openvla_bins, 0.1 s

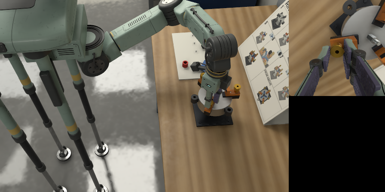R 226 15 1051, 4 61 79, 60 -65 47, 23. Base. Camera 1009, -4 -61 -79

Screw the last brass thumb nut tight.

128 128 128 130 154 162 29 128 128 128
